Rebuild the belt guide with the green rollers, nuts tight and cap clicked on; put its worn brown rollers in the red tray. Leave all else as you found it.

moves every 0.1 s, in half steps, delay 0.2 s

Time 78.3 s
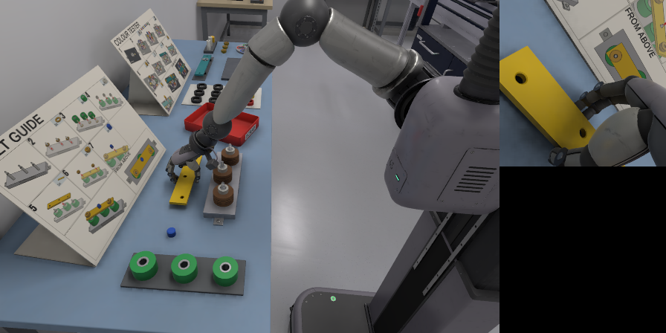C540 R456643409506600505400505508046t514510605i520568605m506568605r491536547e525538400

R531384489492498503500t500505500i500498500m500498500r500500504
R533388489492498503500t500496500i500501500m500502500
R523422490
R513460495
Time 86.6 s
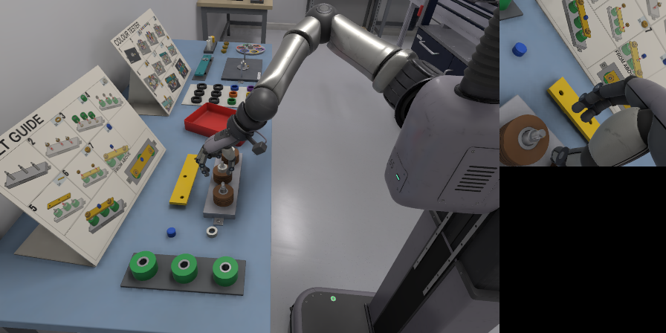C540 R480624400503600500400503503040t513513604i520565606m505565605r492534555e549556456

R503540532
R501536514
R500526504
R502514500
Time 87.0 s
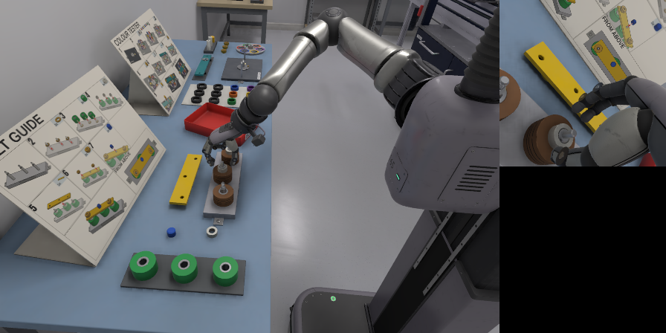C540 R481630410503600500400503508040t513513604i520565606m505565605r492534555e553559459

R502506498
hold
hold
hold
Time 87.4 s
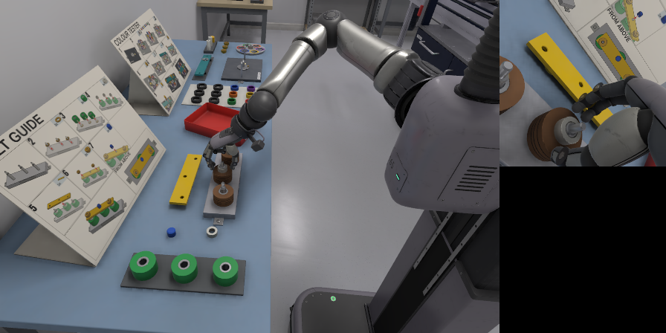C540 R481633411503600500400503508040t513513604i520565606m505565605r492534555e552560459

R500500498t500509500i500491500m500492500
R500502498t500512500i500487500m500488500
Rt500512500i500487500m500488500
Rt500510500m500490500
Rt500498500i499499499m500498500
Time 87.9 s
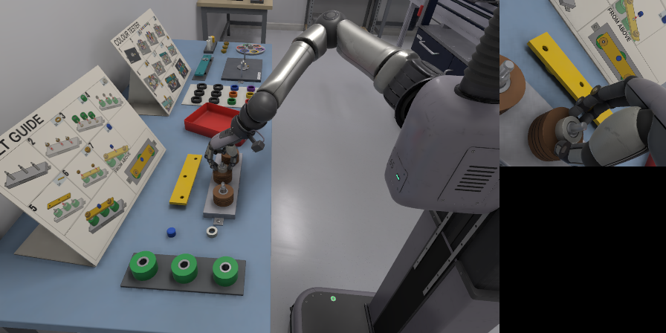C540 R481634411503600500400503508021t512522605i521555606m505555605r492534555e552560459

R500498498t501505498i499495498m500499499
R500492498t502512496i498492497m500496497r500500498
R500482498t502515496
R500466496t501515496i499491498m500495498r500500497
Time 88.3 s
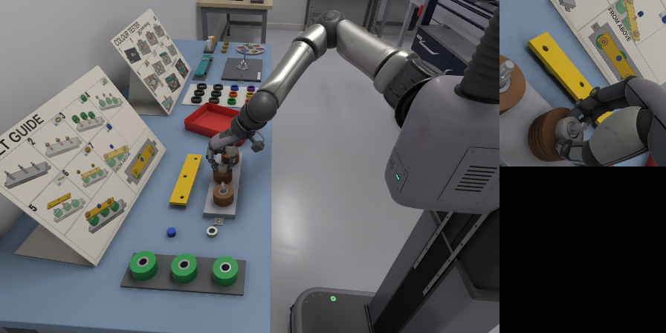C540 R481633411504600500400503508019t513522604i520554605m505554605r492534555e552560459

R500450496t501512497i499492498m500496499
R497434492t501511497r500500498e512484503
R488430483r500500498e502478496
R466452457500496500500r500500498
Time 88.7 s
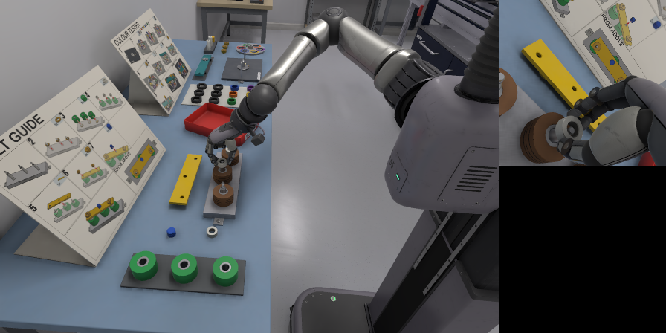C540 R481626410503600500400503508018t512523604i520554606m505553605r492534552e554558459

R442484430500492500500
R430516415500490500500r500500498
R426536411500490500500
R432548413500490502500t501513497i499491498r500501498
